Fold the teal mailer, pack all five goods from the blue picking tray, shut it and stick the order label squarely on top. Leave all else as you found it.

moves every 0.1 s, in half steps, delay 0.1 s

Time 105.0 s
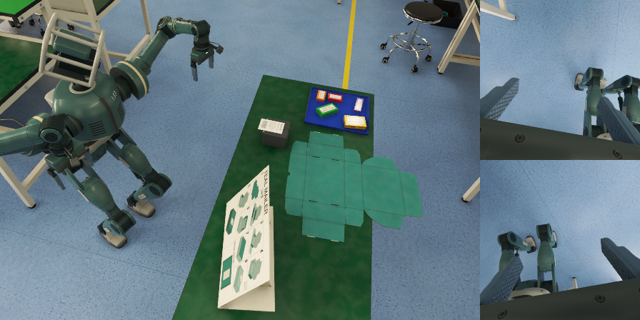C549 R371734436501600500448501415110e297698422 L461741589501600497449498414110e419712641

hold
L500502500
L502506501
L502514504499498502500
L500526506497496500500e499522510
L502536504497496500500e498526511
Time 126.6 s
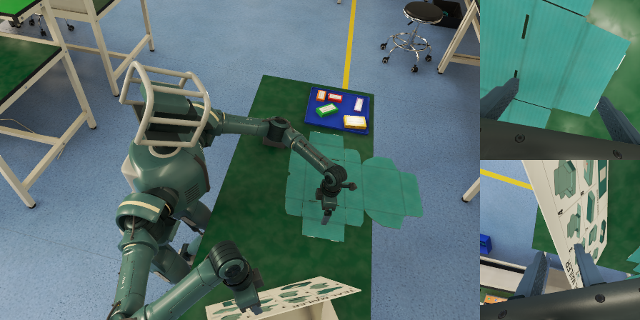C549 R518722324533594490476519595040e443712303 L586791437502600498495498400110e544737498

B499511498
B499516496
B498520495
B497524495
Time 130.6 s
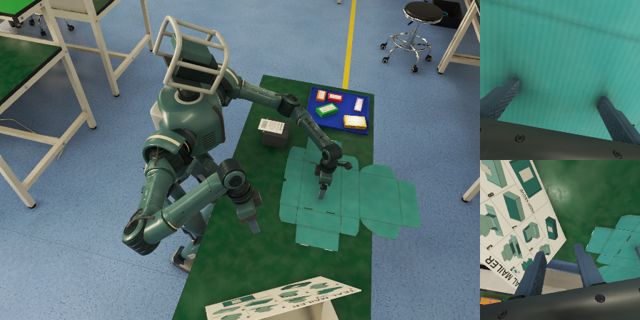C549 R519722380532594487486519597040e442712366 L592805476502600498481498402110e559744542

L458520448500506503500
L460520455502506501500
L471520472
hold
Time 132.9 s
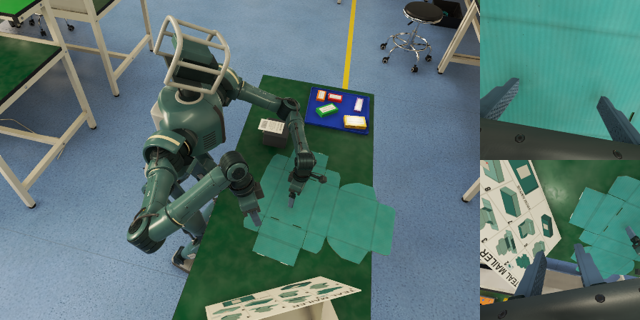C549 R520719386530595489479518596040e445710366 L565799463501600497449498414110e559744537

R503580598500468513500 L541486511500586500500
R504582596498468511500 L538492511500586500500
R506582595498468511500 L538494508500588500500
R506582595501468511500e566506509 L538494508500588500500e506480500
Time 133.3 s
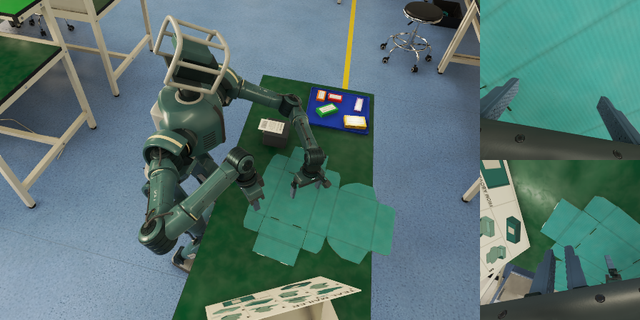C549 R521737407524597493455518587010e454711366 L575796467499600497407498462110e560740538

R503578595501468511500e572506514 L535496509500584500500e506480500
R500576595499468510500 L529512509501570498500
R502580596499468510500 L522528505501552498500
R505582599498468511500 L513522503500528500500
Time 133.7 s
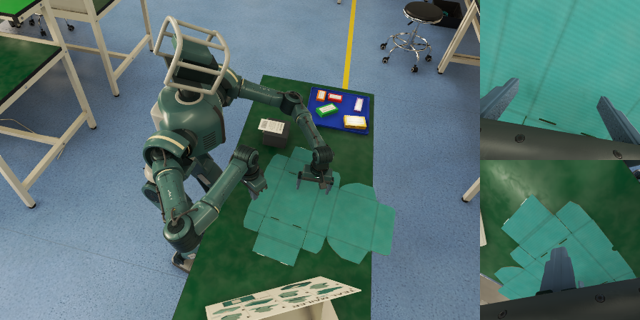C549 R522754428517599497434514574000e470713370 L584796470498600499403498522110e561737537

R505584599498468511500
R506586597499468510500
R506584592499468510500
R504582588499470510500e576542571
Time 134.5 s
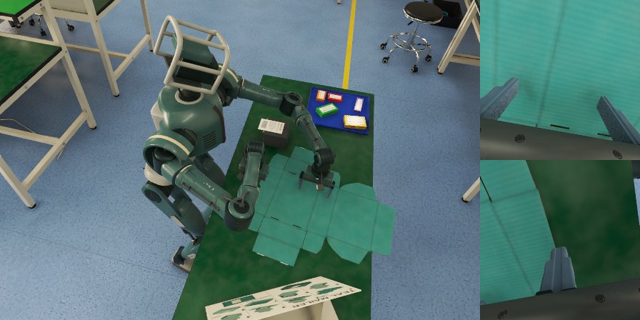C549 R524791468501600498407502537000e507731396 L586799471497600499406498534110e560738537

R500510503
hold
R501500498
hold
hold
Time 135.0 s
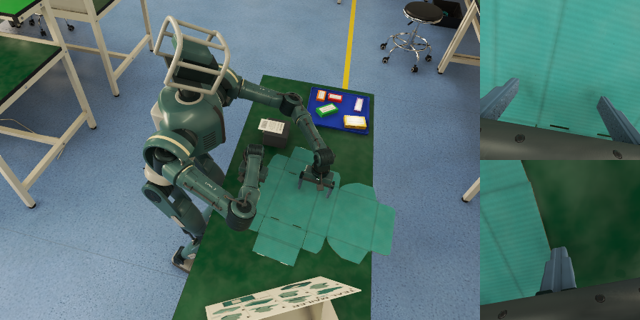C549 R524795470501600498407501536000e508733398 L586799471497600499406498534110e560738537

hold
R500500497
hold
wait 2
R500514500502500501500 L499518502
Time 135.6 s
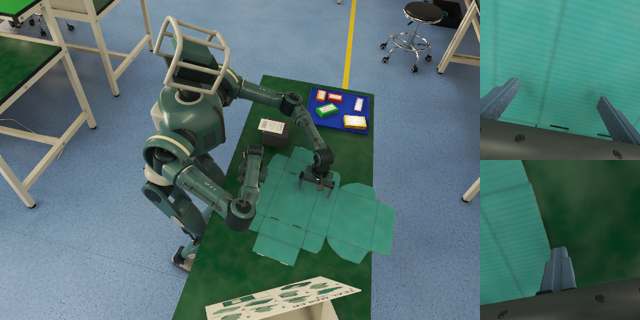C549 R524795469501600498407501536000e508733397 L586799470497600499406498534110e560738537

R500528500503500505500 L499536502500502500500
R499534502502500507500 L500542503
R497532503502500507500 L502538501
R510520498 L500526503
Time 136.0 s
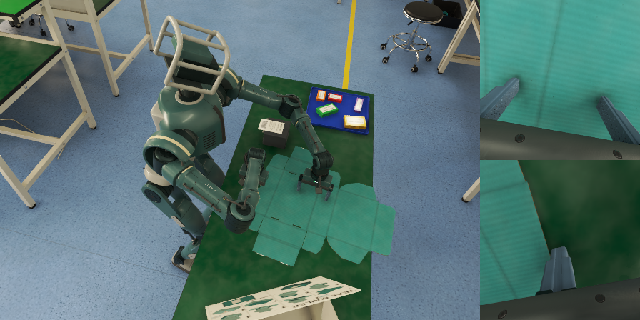C549 R524800469498600500407498536000e507736397 L586805471497600499406498535109e560741537

R521508491 L500526503500500500500
R525492490498502493500
R518476494496502489500
R514464496
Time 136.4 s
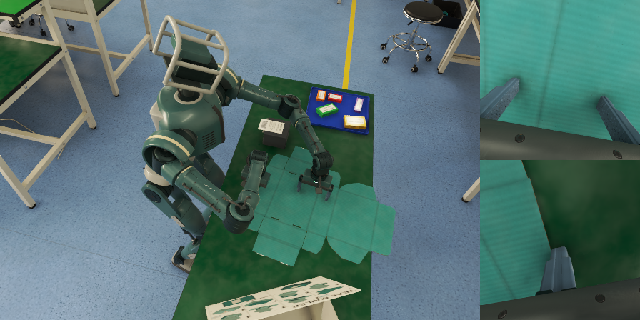C549 R526801469497600500407498536000e507737397 L586805471497600498406498535110e560741537

R517464496498500496500
R504486501
R491512508
R486530507
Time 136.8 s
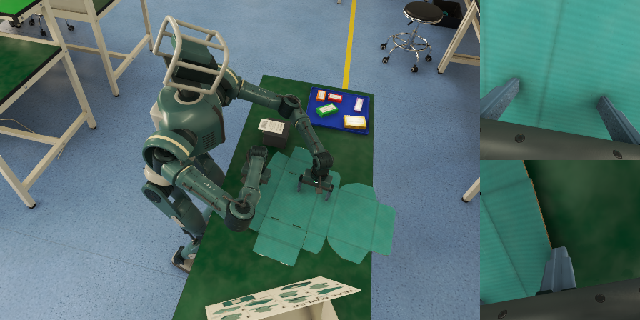C549 R527796469500600499407501536000e507734397 L586805471497600498406498535110e560741537

R490534502
R503520497
R516504493498500496500
R519478493490500475500
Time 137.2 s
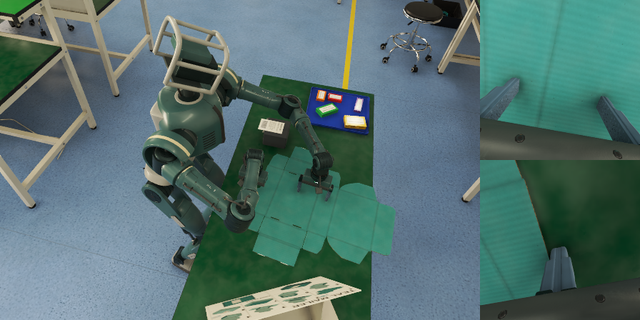C549 R525802469501600499407501536000e507737398 L586805471497600498406498535110e560741537

R521454494481500455500
R532444490482500450500
R543446487486500461500
R555456479493502478500
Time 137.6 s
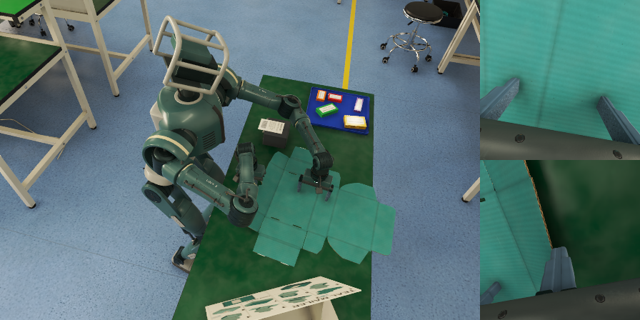C549 R528793468526596489410529534000e510731400 L586805471497600498406498535110e560741537

R567470474498502493500
R569486472
R569496475
R568516476502498501500
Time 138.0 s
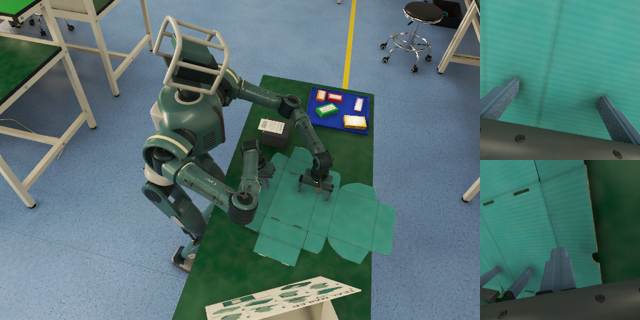C549 R540786463534593485414537534000e509725398 L586805471497600498406498534110e560741537

R565532477
R552544479500500500500
R540548484
R522532490
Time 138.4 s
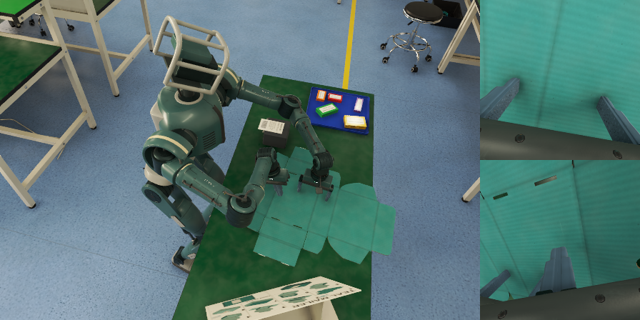C549 R554792459534593485413537533000e508728397 L586805471497600498406498534110e560741537

hold
hold
hold
hold
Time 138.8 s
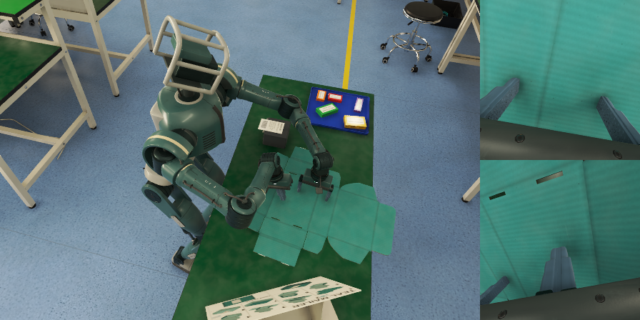C549 R556796457534593486413537533000e508730397 L586805471497600498406498534110e560741537

hold
R503504500
R504504501
hold
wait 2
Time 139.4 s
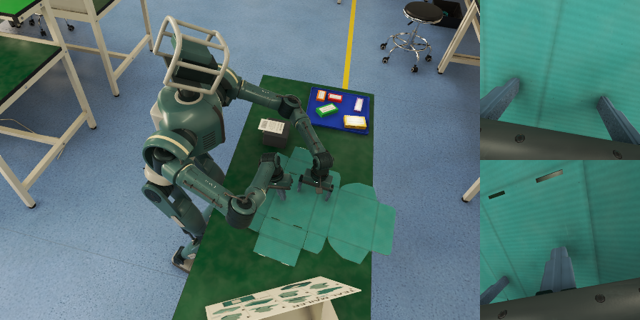C549 R556796458534593486413537533000e508730398 L586805471497600498406498534110e560741537

R489476504e501476498
R471452509e498470493
R431462525e500482497
R391488538500500503500e506496508
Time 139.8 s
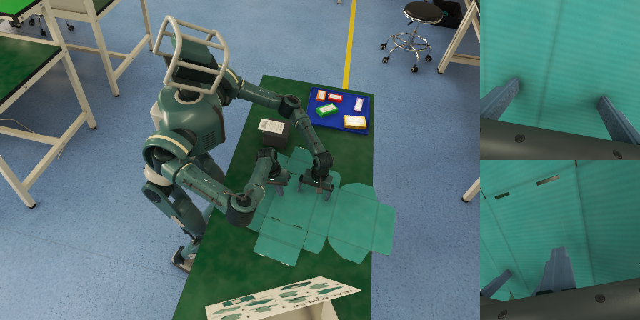C549 R551789459534593486413537533000e508726397 L586805471497600498406498534110e560741537

R373500547
R376506543500500503500
R410522531
R450536518
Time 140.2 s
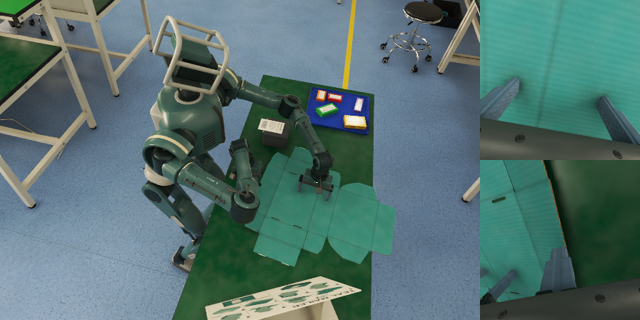C549 R525789468534593486413536533000e511728401 L586805471497600498406498535110e560741537

R481528507
hold
R500502500
hold
R503504500
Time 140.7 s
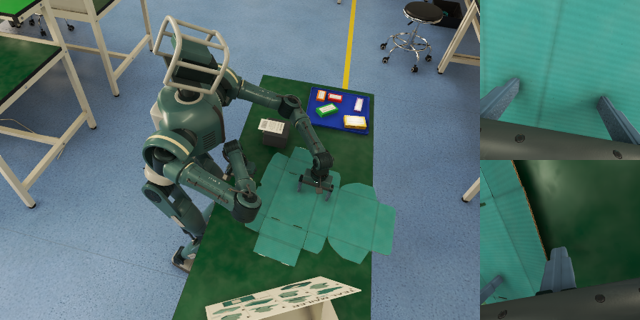C549 R520794470533593486413536533000e512732404 L586805471497600498406498535110e560741537

R510522501502498501500
R518536500
R525526495
R532510490
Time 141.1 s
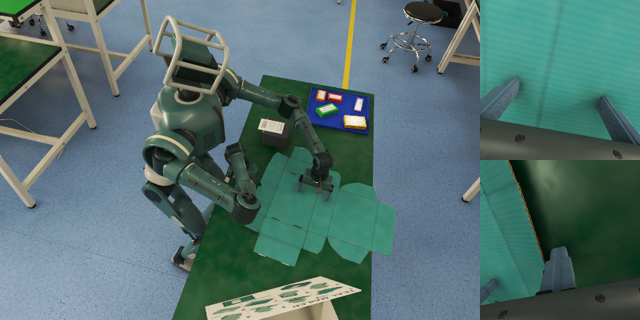C549 R523799470533594487412535533000e512734404 L586805471497600498406498535110e560741537

R530494489
R526482491
R523474491
R529470488
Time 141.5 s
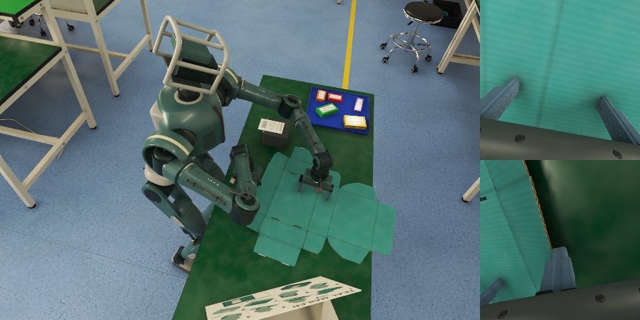C549 R527796468532594487412534533000e511733402 L586805471497600498406498534110e560741537

R539470486497500495500
R548470484497500492500
R559470480
R566474475501502498500
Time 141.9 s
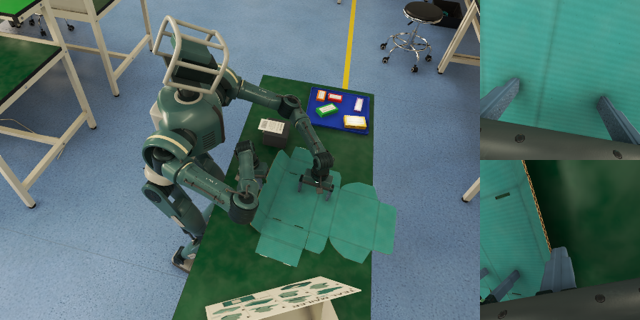C549 R534789466534593486413537532000e510727400 L587805471497600498406498534110e560741536

R569488472 L495526503
R566504472
R564518471
R560532470
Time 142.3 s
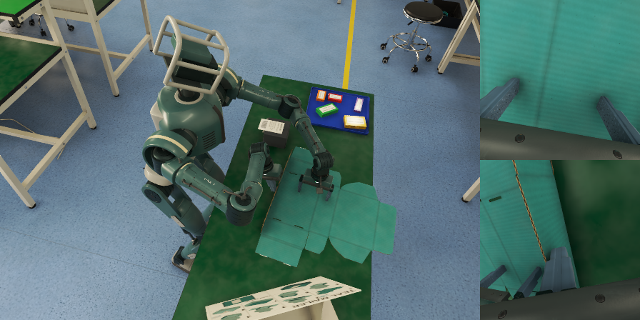C549 R547787461534593487413537532000e508724397 L587805471497600498406498534110e560741537

R549546474
R537554482
R519538490
R511528494
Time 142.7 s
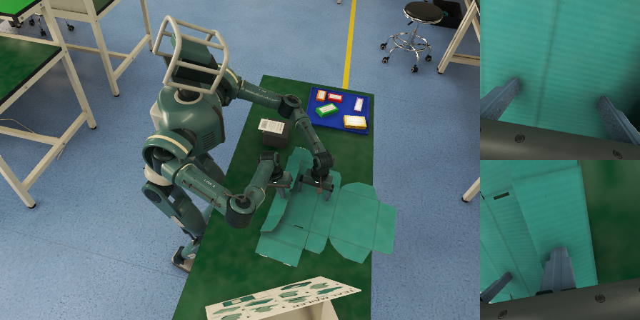C549 R556793457535593487413538532000e508728397 L587805471498600498406498534109e560741537

hold
hold
hold
hold
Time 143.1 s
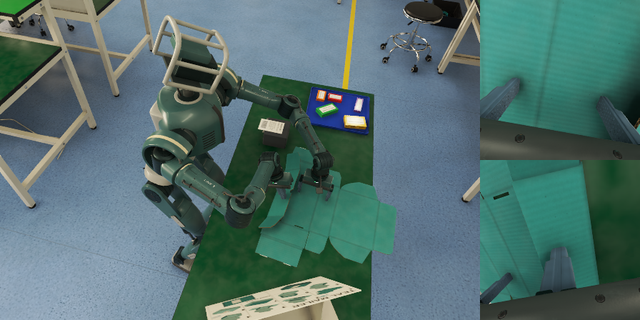C549 R556793457535593486413538532000e508728397 L587805471497600498406498534109e560741536

hold
hold
hold
hold
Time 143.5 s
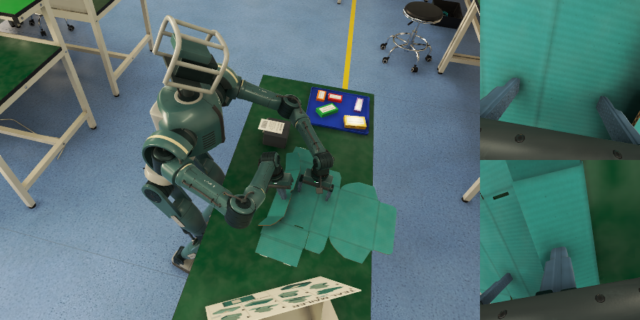C549 R557794457535593486413538532000e508728397 L587805471497600498406498534109e560741536

hold
hold
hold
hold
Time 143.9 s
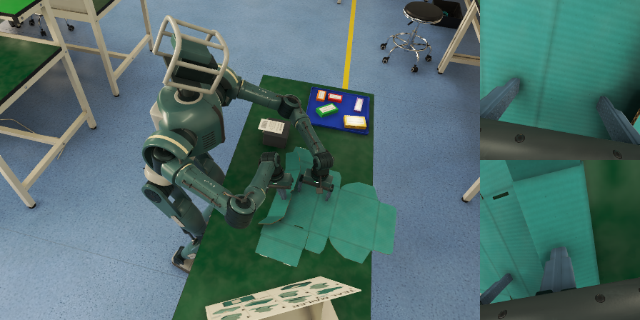C549 R557794457535593486413538532000e508728397 L587805471497600498406498534109e560741537

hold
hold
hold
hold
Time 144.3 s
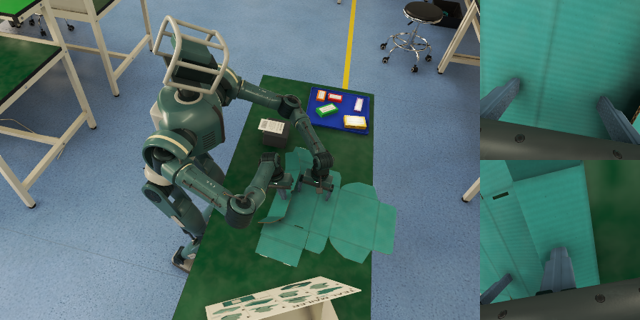C549 R557794457535593486413538532000e508728397 L587805471497600498406498534109e560741537

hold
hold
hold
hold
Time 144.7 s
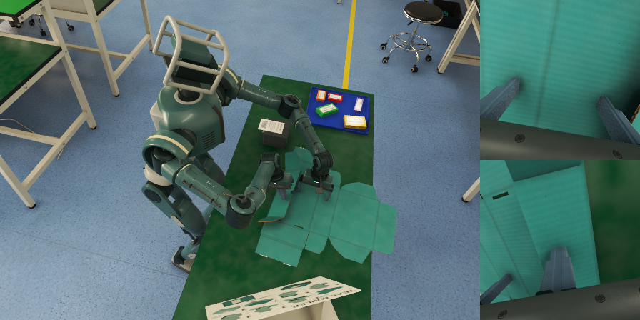C549 R557794457535593486413538532000e508729397 L587805471497600498406498534109e560741537

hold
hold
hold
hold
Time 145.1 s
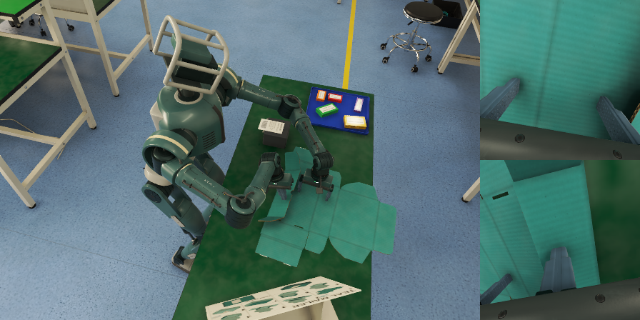C549 R557794457535593486413538532000e508729397 L587805471497600498406498534109e560741537

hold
R483486504502500507500
R461458509505498512500e494472489
R426452503517498520500e470472461
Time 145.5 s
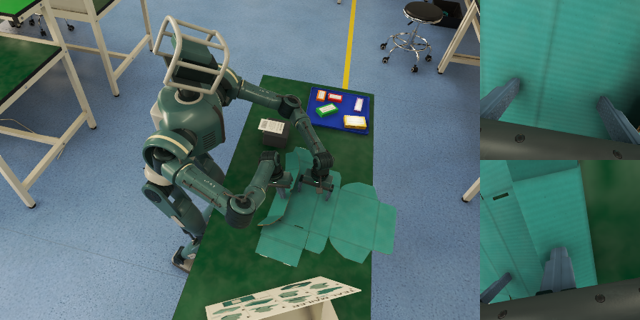C549 R554791458533594487412535532000e508728396 L587805471497600498406498534109e560741537

R401460489529498528500
R393490468536496528500
R397518451539494523500
R410536439538494514500
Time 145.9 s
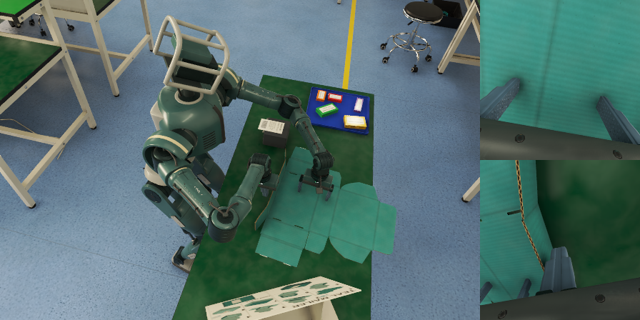C549 R534786453516598509407511535000e495725383 L587805471497600498406498534109e560741537

R431542433533496505500
R459534428523498501500
R486520424511500499500
R513504427506500500500
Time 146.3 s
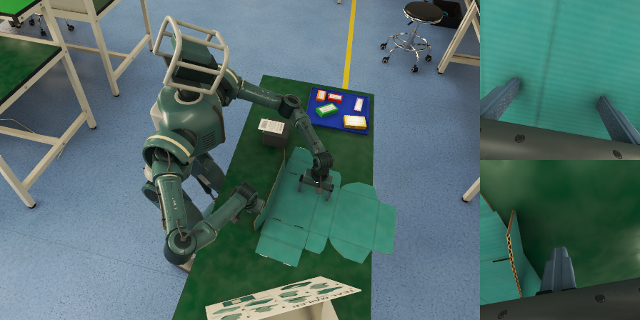C549 R522794437512595530406501534000e465731368 L587805471497600498406498534109e560741537

R533492434
R553486448e508488499
R565486461e533490505
R572486480e552494510
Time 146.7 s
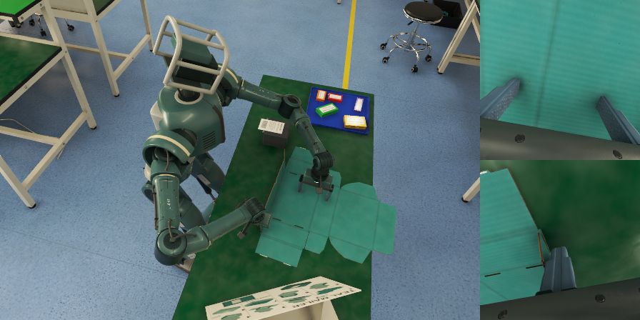C549 R530792424513594532406501534000e458729366 L587805471497600498406498534109e560741537

R576488497
R576488515
R570488532
R558492550
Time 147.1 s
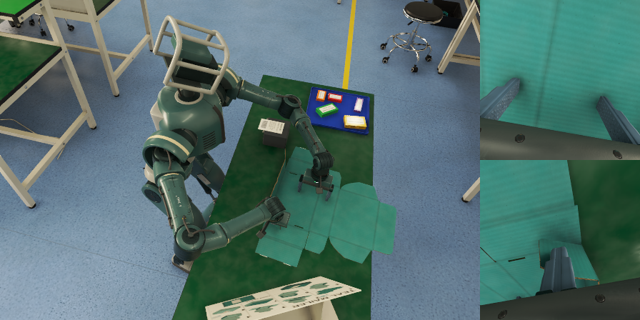C549 R546789425512594531406501534000e471728370 L587805471497600498406498534109e560741537

R545496565
R524502576
R503508576
R485512569
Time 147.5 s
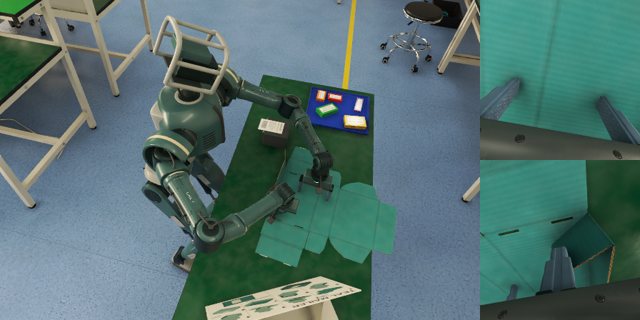C549 R553788440512594531406501534000e485729376 L587805471497600498406498534109e560741537

R477510557e519496511
R484508534e510494506
R500502506498498499500e503500503
R524498476494482495500e505498504
